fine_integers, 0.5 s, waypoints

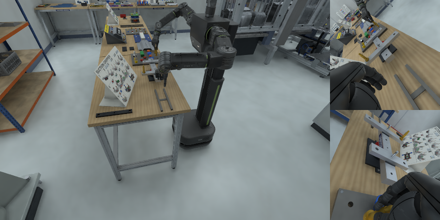R 360 -385 1009, -1 -1 -100, 51 86 -1, 4, tips 13 30 104, 20 43 105, 5 49 105, -8 36 47, -18 35 43. L 468 355 1092, 0 0 -100, 1 100 0, 64, tips 12 -1 105, 17 -77 105, 4 -77 105, -11 -78 102, -23 -79 90. Base. Camera 663 1138 1595, -19 -71 -67, -97 24 2
35991,-38495,100859,-8232,-30269,109,373,1314,2975,10415,2038,4282,10498,466,4934,10543,-809,3582,4701,-1831,3498,4275,46837,35526,109179,145,31381,42,6407,1250,-55,10457,1711,-7749,10521,390,-7695,10546,-1092,-7766,10198,-2327,-7915,9019,0,0,0

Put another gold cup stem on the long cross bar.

37960,-23173,106977,-8217,-30255,58,0,1295,4064,10033,1917,3987,10424,461,4083,10099,-815,3596,4686,-1778,3426,4346,46846,35563,109167,145,31382,12,6410,1255,-62,10459,1708,-7766,10520,393,-7711,10547,-1089,-7782,10197,-2348,-7854,9077,-1,-3,0
